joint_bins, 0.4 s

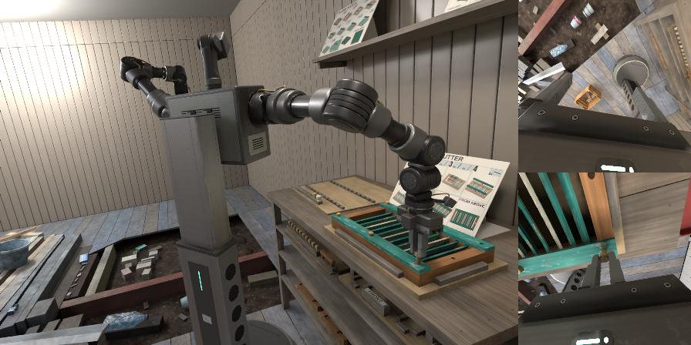R joints 87 128 -121 95 -57 -1 -85, -1 -705 113, 0 0 -100, -63 -78 0, 16. L joints 2 129 7 123 -73 37 130, 334 493 467, 0 0 -100, 0 -100 0, 110. Torso joints 886. Base. Camera -832 -780 560, 80 56 -24, 55 -83 -11

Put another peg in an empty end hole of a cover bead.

135 127 121 123 129 126 125 1 129 130 129 127 127 131 127 255 124 128 128 128
